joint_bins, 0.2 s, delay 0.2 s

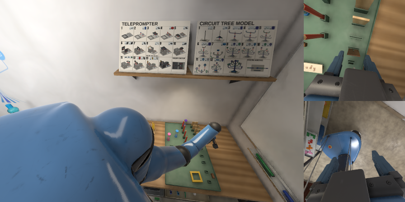R joints -1 -33 141 0 -108 1, 227 -214 877, 0 0 -100, 0 -100 0, 94. L joints 4 39 59 -8 -92 49, 679 290 892, 10 14 -98, 81 -59 0, 57. Torso joints 697. Base. Head 60 35. Camera 74 77 1640, 41 71 -57, 87 -50 0

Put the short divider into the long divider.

128 128 128 128 128 128 255 128 127 116 128 140 130 154 128 128 128 128 128 128
